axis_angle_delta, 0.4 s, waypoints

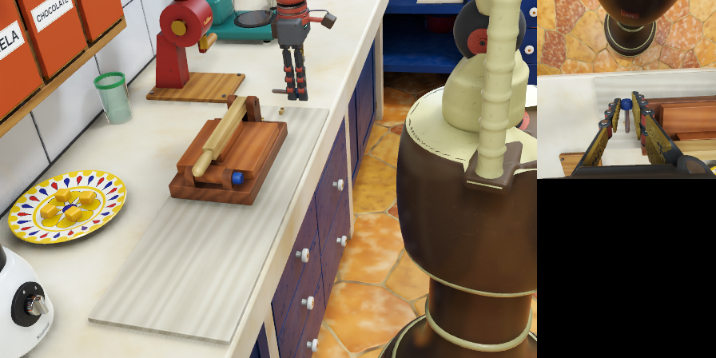R 437 26 112, 0 1 -100, -20 98 1, 22. Camera -206 1177 800, 45 -68 -58, -87 -48 -11

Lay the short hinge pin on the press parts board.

position: 1.4 -3.8 -2.3; rotation: -0.97 -0.25 0.00 0.5; gripper: 0.0
